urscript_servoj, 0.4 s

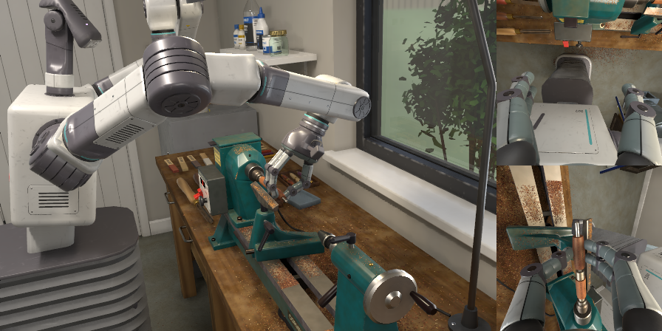R joints -36 139 29 80 -44 103 15, 503 -341 268, -53 0 -85, -85 0 53, 13, tips 0 -16 145, 12 14 147, -12 14 146. L joints 119 8 -67 94 -68 113 4, 334 -63 437, 0 0 -100, 0 -100 0, 126, tips 0 75 145, 12 -74 147, -12 -74 147. Torso joints 197. Camera 166 -1223 660, 28 90 -33, 95 -32 -8
servoj([-0.6210, 2.4183, 0.5057, 1.3989, -0.7694, 1.7893, 0.2567]) # right
rq_move(229) # right
set_thumb([0.000, -0.016, 0.145]) # right
set_index([0.012, 0.014, 0.147]) # right
set_middle([-0.012, 0.014, 0.146]) # right
servoj([2.0838, 0.1329, -1.1710, 1.6353, -1.1894, 1.9681, 0.0760]) # left
rq_move(0) # left
set_thumb([0.000, 0.075, 0.145]) # left
set_index([0.012, -0.074, 0.147]) # left
set_middle([-0.012, -0.074, 0.147]) # left
set_torso([0.197])

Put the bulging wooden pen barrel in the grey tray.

servoj([-0.6129, 2.3979, 0.4881, 1.3826, -0.7901, 1.8021, 0.2232]) # right
rq_move(254) # right
set_thumb([0.000, -0.002, 0.140]) # right
set_index([0.012, 0.004, 0.143]) # right
set_middle([-0.012, 0.005, 0.143]) # right
